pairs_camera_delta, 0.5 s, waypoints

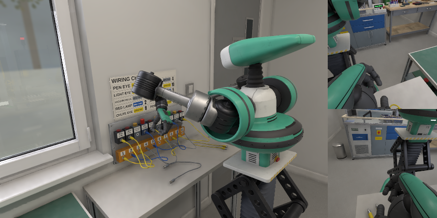R 386 109 1395, 56 76 35, 25 25 -94, 11, tips 17 28 106, 17 66 108, 7 43 74, -10 40 66, -21 39 60. L -38 127 999, -41 91 -5, -65 -26 71, 13, tips 18 -27 106, 17 -67 107, 7 -43 74, -10 -40 66, -21 -39 59. Base. Camera 666, -5 -96 -27

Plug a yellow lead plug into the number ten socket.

R: position x=+40 y=+117 z=+36 rotation rx=+1.5 ry=+33.0 rz=+9.2 grip=+1 thumb thumb_x=-1 thumb_y=+0 thumb_z=+0 index index_x=+0 index_y=-1 index_z=+0 middle middle_x=+0 middle_y=+0 middle_z=+0 ring ring_x=+0 ring_y=+0 ring_z=+0 little little_x=+0 little_y=+0 little_z=+0 | L: position x=+0 y=+0 z=+0 grip=-1 thumb thumb_x=+0 thumb_y=+0 thumb_z=+0 index index_x=+0 index_y=+0 index_z=+1 middle middle_x=+0 middle_y=-1 middle_z=-1 ring ring_x=+0 ring_y=+0 ring_z=+0 little little_x=-1 little_y=-1 little_z=-1
